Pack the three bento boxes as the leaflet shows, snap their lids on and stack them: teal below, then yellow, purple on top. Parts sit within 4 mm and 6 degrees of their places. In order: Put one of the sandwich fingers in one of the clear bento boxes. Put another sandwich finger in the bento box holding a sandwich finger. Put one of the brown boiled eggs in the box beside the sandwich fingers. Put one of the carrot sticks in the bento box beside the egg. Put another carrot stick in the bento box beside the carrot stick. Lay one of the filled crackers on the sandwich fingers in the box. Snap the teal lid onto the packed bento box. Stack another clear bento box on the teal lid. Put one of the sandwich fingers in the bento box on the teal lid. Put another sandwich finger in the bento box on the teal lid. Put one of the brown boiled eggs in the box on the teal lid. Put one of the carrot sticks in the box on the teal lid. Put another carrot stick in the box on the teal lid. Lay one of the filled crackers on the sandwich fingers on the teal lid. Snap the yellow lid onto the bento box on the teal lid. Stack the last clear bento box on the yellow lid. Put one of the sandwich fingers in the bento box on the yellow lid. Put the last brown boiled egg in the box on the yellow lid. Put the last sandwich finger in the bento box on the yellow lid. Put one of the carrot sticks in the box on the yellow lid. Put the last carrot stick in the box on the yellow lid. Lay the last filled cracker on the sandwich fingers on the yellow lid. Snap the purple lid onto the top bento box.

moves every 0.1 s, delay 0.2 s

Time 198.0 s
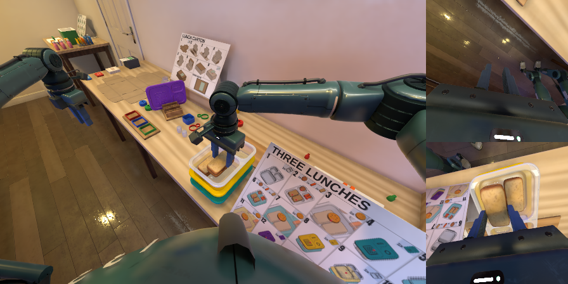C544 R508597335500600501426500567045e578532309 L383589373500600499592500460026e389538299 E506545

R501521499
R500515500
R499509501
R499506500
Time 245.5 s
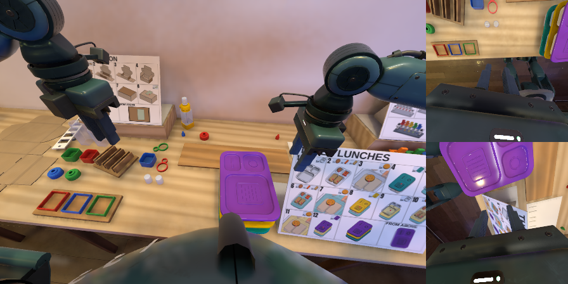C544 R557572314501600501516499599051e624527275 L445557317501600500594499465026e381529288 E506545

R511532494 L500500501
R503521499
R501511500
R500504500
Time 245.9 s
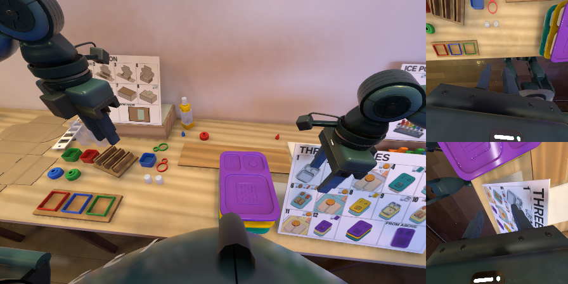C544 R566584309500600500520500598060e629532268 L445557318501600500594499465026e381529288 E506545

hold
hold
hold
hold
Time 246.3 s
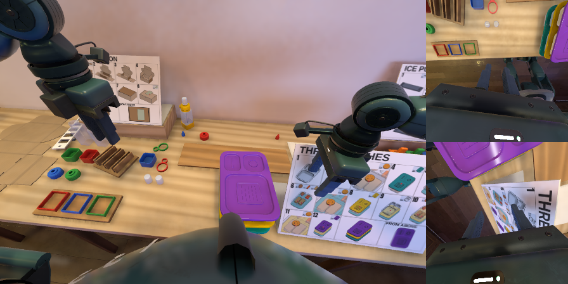C544 R566585309501600500520500598060e629533268 L445557318501600500594499465026e381529288 E506545

hold
hold
hold
hold
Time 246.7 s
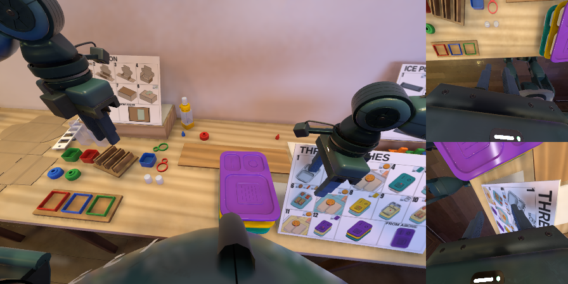C544 R566585309501600500520500598060e629533268 L445557318501600500594499465026e381529288 E506545

hold
hold
hold
hold
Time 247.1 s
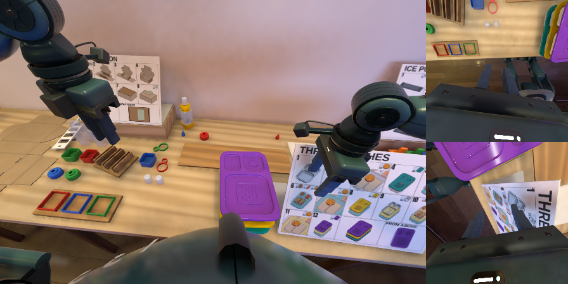C544 R566585309501600500520500598060e629533268 L445557318501600500594499465026e381529288 E506545

done
